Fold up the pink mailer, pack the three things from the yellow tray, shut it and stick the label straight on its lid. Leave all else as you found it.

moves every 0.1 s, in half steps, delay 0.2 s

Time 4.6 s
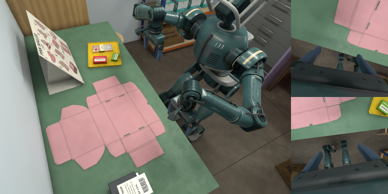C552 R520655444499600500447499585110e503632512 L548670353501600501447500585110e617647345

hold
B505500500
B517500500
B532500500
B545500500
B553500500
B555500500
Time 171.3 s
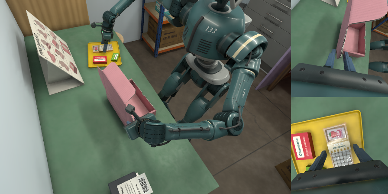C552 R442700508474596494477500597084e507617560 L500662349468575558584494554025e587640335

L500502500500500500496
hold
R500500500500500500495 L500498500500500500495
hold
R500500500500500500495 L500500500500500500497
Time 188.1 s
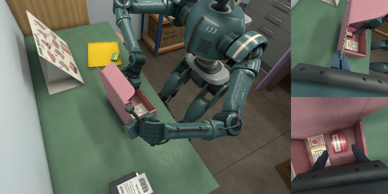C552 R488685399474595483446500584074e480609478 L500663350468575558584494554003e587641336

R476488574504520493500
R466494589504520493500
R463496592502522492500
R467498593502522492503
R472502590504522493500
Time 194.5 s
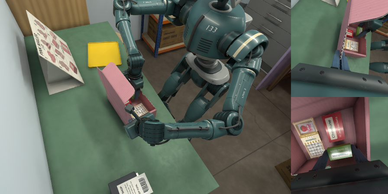C552 R497694404494600497447499585069e480612477 L500663350468575558584494554003e587640336

R498520498
R500510500
R500506502
hold
R500502500500498500500
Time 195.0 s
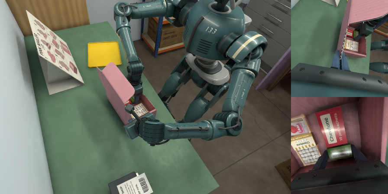C552 R496703404493600497447499585069e481617475 L500663350468575558584494554003e587641336

hold
R500500500
R500500500500500500514
R500500500500500500511
hold
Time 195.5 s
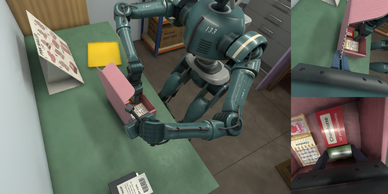C552 R496703404494600496446499584069e481617475 L500664350468575558584494554003e587641336

hold
R500496500
R500472500
R500448502
R500434502500502500503
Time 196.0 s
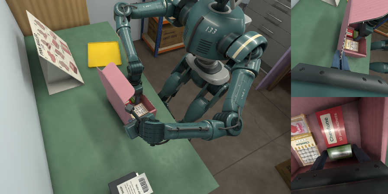C552 R496702404494600497446499584080e481617475 L500664350468575558584494554003e587641336

R499432504500504500495
R496428509500504498495
R492430519501508494495
R486446526500514492500
R481466531500520490500
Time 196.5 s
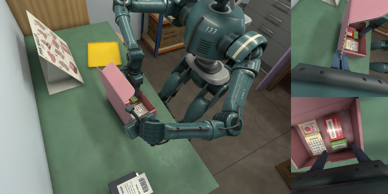C552 R495682406495600497449500586076e479606481 L500663350468575558584494554003e587641336

R476480534501526488495
R472486537499528487500
R466488542499528487495
R462490543501530486500e496498554
R462490541501530486495
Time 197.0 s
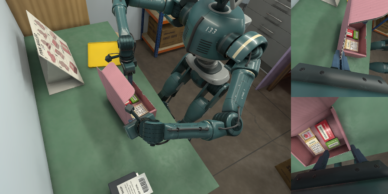C552 R488675416505600495471506596063e478606495 L500663350468575558584494553003e587641336

R463488537499530485500
R467484530499530485495
R468482524501532486500
R469478518501532486495
R466476515499530487500
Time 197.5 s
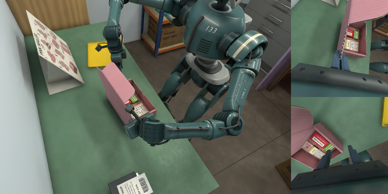C552 R479672425516598492498508600053e478606505 L500664350468575558584494554003e587640336

R464474513499530487495
R463474510499532485500
R462474504499532485495
R463474500499530485500
R464474496501530486496
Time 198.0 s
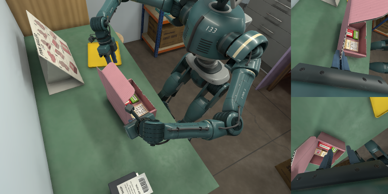C552 R469665429526595485529507595039e478606511 L500663350468575558584494554003e587640336

R467476493501530488500
R472478488499528487500
R475480484499528487500e499492485
R475484482499528487500
R476484480499528487500
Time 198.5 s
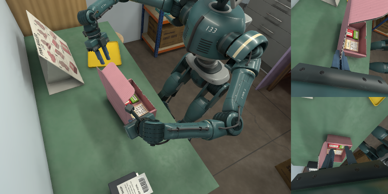C552 R460659428533591476555502584034e478606510 L500663350468575558584494554003e587640336

R478486479501526488503
R476486478500526490497
R478486477498524491500
R481488475498522491500
R481490475500522490500
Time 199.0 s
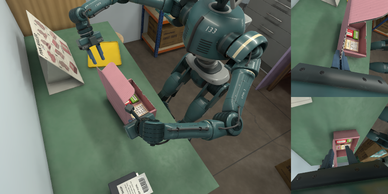C552 R453655423536587467574495567037e478605505 L500663350468575558584494554003e587640336

R484492478500520492505
R491496486499512496500
hold
hold
hold
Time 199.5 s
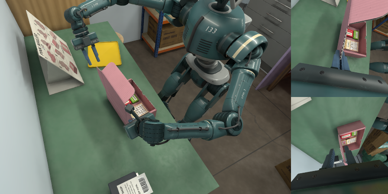C552 R450653417536585461583490554032e477605500 L500663350468575558584494554003e587640336

R500500502500500500503
hold
R500500500500500500496
hold
hold
R508518492
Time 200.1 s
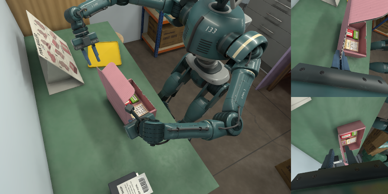C552 R450653418536585461583490554034e477606500 L500663350468575558584494554003e587640336

R516536483500500500495
R519544480
R517542479500500500494
R516538483
R511528486500500500496
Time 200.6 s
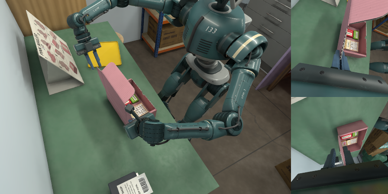C552 R452659415536585461583490554026e477608499 L500664350468575558584494553003e587640336

R508518492
R505508497
R502502500
hold
R500500500500500500484
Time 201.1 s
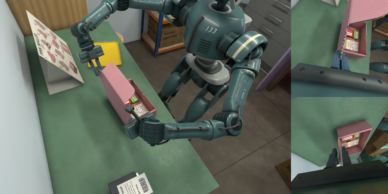C552 R455666411536585461583490554016e477611497 L500663350468575558584494553003e587640336

hold
hold
hold
hold
hold
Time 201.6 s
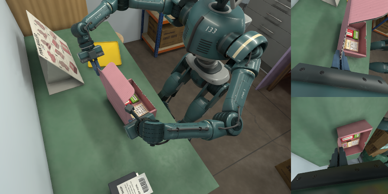C552 R455666411536585461583490554003e477611498 L500664350468575558584494553003e587640336

R506500501502514500500 L505500503498484498490
R511498505502528500500e501482535 L509500506499470496500
R515498507502532500500 L512500509498466498500
R513498505502532500500 L510500510498468498500
R511498505502534500500 L508500510498468498500
R512498503502532500500 L506498511498468498500
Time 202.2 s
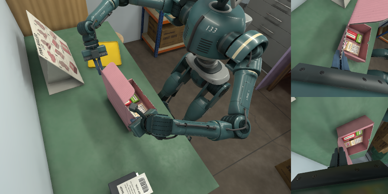C552 R457666413527585456592490537003e477608504 L502663351458576550571494570003e594642334

R512498503502532500500 L506498511498468498500
R512498501502534500500 L506498511498470498500
R512498501502534500500 L506500511498470498500
R513498499504532501500 L506500511498468498500
R513498499504532501500e506470501 L503500513498468498500
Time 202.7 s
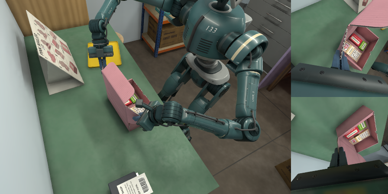C552 R461665414511587451599491506003e479604511 L503663354446578533546494588003e603644332

R513498499502532500500 L503500513498468498500
R513498497502532502500 L503500513498468500500
R513498497502532502500 L501500513498468498500
R513500495504532501500 L499500512498470498500
R511500494504532501500 L499500512497470497500
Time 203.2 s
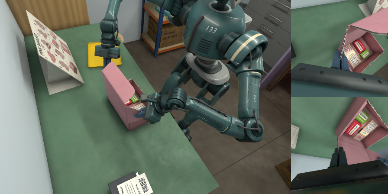C552 R464665414495588452597493476003e480597512 L503663357440579513516496599003e607644332

R511500494502532500500e507470475 L499500514497470497500
R513500495502532502500 L499500514498468500500
R514500493501532504500 L501502515496468501500
R515502495499532506500 L501502515495470503500
R515502495498530508500 L501504515495472505500
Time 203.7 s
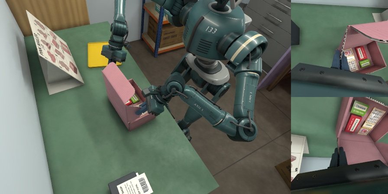C552 R468665414479588458585495447003e482589507 L503663360439579493486498599003e602646333

R515504495496530507500 L500506516494470507500e475510513
R515504495494530507500 L500506516494470509500
R515506495494530509500 L501506515494472509500
R516506493494530509500 L503506515494472511500
R515506495492528510500 L503508515494472511500
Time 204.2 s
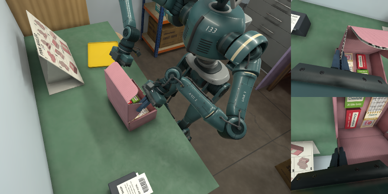C552 R472666413460584463566498425003e482586499 L503664364440574470457502590003e595649337

R515508497489524512500 L503510515493476515500
R516510501486518515500e501508467 L507512514490482518500
R517514506486510519500 L512514513485492521500
R517516508485502521500 L514516511483498523500
R511512505489500514500 L509512506489500514500
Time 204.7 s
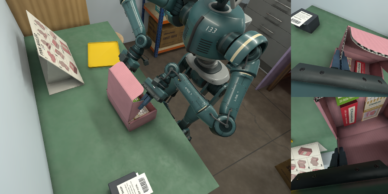C552 R477668412442574465548496412003e483587489 L504666367438562452438500579003e590655342

hold
hold
R504508501494498507500 L502508502494500507500
R507514504490498516500 L507514506488500516500
R509516506488500518500e497526475 L508516508486502517500
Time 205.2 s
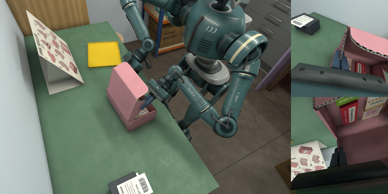C552 R478670413435565461547495412003e482590486 L506667369433552448438499578003e594658343

R509516506488500518500 L509516506486502515500
R507516504488500516500 L507516506488500516500
R507516504489500514500 L507514506489500514500e512508503
R507514504491498512500e504516472 L505512505490500510500
R505512503494498511500e512502466 L503512505492500510500
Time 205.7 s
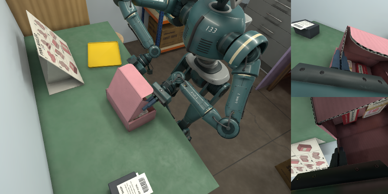C552 R480674415425548455548493413003e481598480 L509671370425533443438497579003e599662344

R506512501494500507500e517492459 L503510503494500507500
R504510501495500505500e519486459 L503508503495502505500
hold
R502504500500498500500
L498502502500500498500
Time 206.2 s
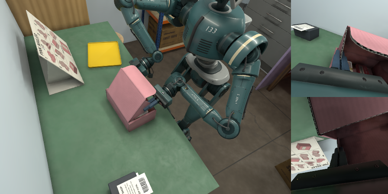C552 R481676415421538452549492413003e484598470 L510673371422522441439497579003e602664345

hold
hold
R500502502 L500502498497506495500
R497502505500500498518e502494500 L503502497493510494500
R497500505 L503502497493512492500
R497500503 L501500496495510495500
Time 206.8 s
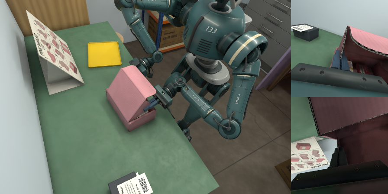C552 R481676416421538452549492413007e485597469 L510673371420521444442500582003e603663343

L500502498497504497500
R498500502
hold
hold
hold
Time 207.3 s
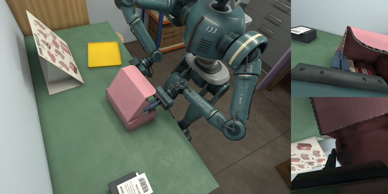C552 R481676416421538452549492413021e485597470 L511673371418522447446503584003e605661341

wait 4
R525494518506500493500e503486503
R550486533511500486505
R546480533512498484500e493480531
R527480526512498482500e485484552
R506482522514498481500
R491482525517496479500
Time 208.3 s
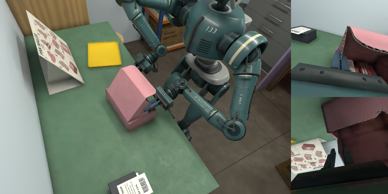C552 R488673422425548454549493413026e484593473 L511673371418522447446503584003e605661341

R481478531517496477500e496464602
R476476536518496475504e497480618
R478480534518496475500e502492613
R481480531518494475506e508498596
R489482520519490478500e507502571 L500502500498500500500
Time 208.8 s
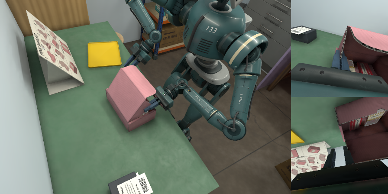C552 R486667431440571462551497414029e483585503 L511673371418522447446503584003e605661341

R498482510519486480503e506504546 L502504500498500502500
R506482501518482481500 L502506500497500503500
R506480499518480481504 L502506500497500505500
R509480498518478481500 L502508502494500507500
R509482498518476481503 L502508502494500507500
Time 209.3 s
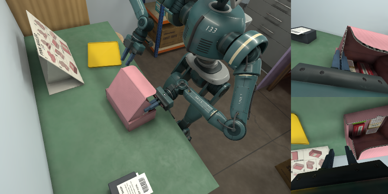C552 R485661435460587469561500421038e485584516 L511674371418519447446503584003e606661342

R511482498518476481500 L502508502495498505500
R511480496518476481503 L502506500497498505500
R511482494518476481500 L502506500497500505500
R513484495518476481503 L502506500497500503500
R513486495518476481500
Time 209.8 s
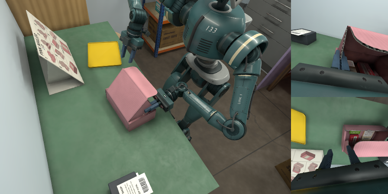C552 R487656434480595478575500434045e486582516 L511676371417511446446503584003e607663343

R513488495518476481503 L500502500500498502500
R514490493518476481500
R514492493518476481504 L500502498
R510496492514474485500
R508500492509470488503
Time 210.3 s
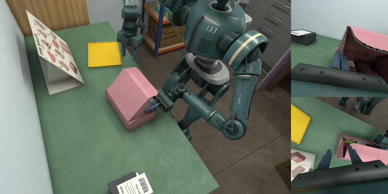C552 R491652433501600493588495453051e485582508 L512676372417508445446503584003e607664343

R505500489506468489500 L500502500500500500500
R501500486502468490503e497506477
R500500482500468492500
R498502481499468494504
R494502478499468494500
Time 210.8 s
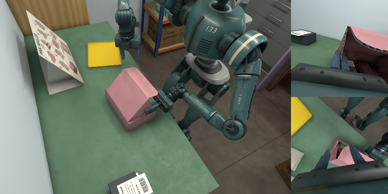C552 R492652429515599504597486482061e483584499 L512676371416508446446503584003e607664343

R493500476499468494503
R495500474500468492500
R496500472502470492500
R498500471501472494500
R500502471499472494505
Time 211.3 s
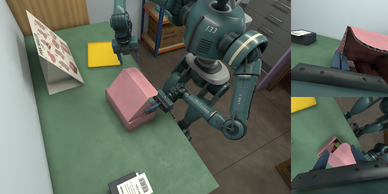C552 R491652423519598508598480509068e482587492 L512676371416508446446503584003e607664343

R500502471499472494500
R503502468499474496500
R511508457497474495500
R517516449497476495500
R523522444497478495500
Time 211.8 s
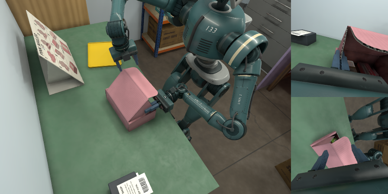C552 R491652415522597514590474535073e483591481 L512676371416508446446503584003e607664343

R522522445497480497500
R514514466498488500500e514506464
R505506487
hold
hold
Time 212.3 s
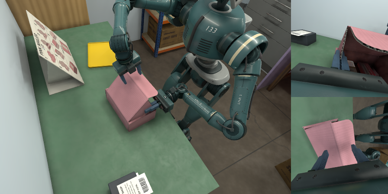C552 R496657401523596516581472552073e486595467 L512676371416508446446503584003e607664343

R503514505497500503496
R507528508494500509500
R507530506494500507500
R505522503
R503514503
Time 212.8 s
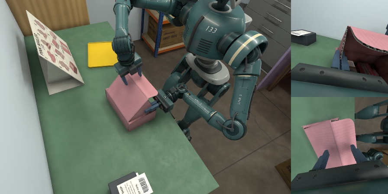C552 R496660402519597514582476552069e486595468 L512676371416508446446503584003e607664343

R502510502 L500500500500500498518
hold
hold
hold
L502500500
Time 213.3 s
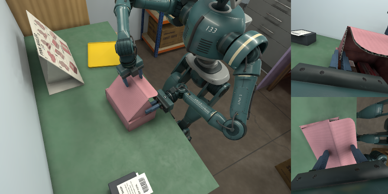C552 R497663402518598513582478553069e485596469 L512676371416509446446504584014e607664343

L516498510
L532498521e510504502
L545496528
L551496528
L545498510495500497500
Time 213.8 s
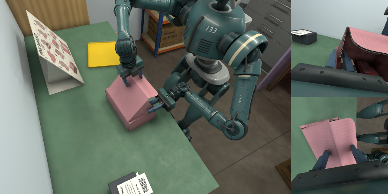C552 R497663402518598513582478553069e485596469 L515676374416509446446504584021e608664344

L538498486487500493505
L537498461481502492500e539462470
L538498447478502489500
L533496444478502489497
R500502500 L528494447478502489500
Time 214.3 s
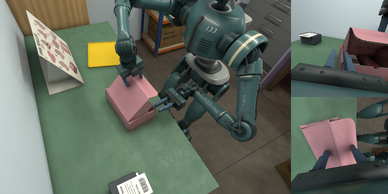C552 R497663402518598513582478553069e485596469 L528675372416507446447515583026e620659339

L523494452478502489500
L517494459482502490500
L509496475489502494500
hold
hold
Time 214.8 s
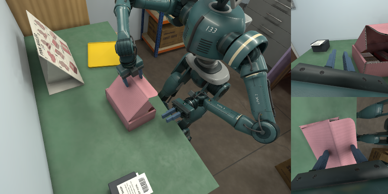C552 R497663402518598513582478553069e485596469 L535674359416505446451535580023e630649334

hold
R500506500494500507497
R500510500488500516493
R502512500485500521500
R504514501485500521496
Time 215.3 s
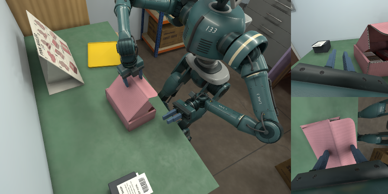C552 R497664402514598510583483553064e485596470 L535674358416505446452537579023e631648334

R502514500485500521500
R500514502485500521496e504478511
R500514500485500523500
R500514500485500523495
R500514500485500523497
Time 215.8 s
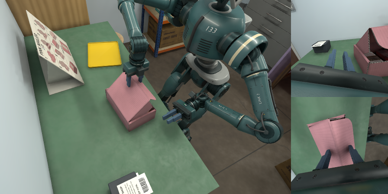C552 R497667402493600496584508554055e485591474 L535674359416505446452537579023e631648334

R500514502485500521500
R500510500491500512500
hold
hold
hold
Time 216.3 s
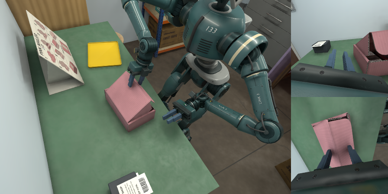C552 R498669402477596485581528552051e486587475 L535674358416505446452537579023e631648334

hold
hold
R498504500494498507497
R498508498490498516504
R498508498487500520490
R500510498486500519500
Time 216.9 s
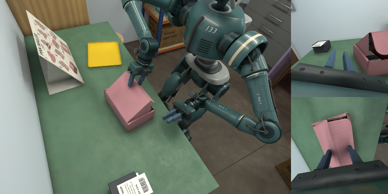C552 R497670402473595482579532551049e486587475 L535674358416505446452537579023e631648334

R498512500485500521500
R498510500487500520500
R498506500491500512500
hold
R498502500
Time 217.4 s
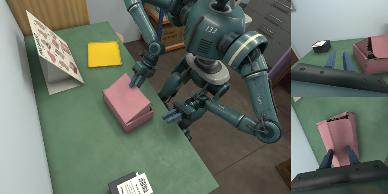C552 R497672402457585471572552547043e488586472 L535674358416505446452537579023e631648334

hold
L498500500500500498503
L491498496500506492500
L481494492499512485494
L478494489500514480500
L475494491501514478494e503458484
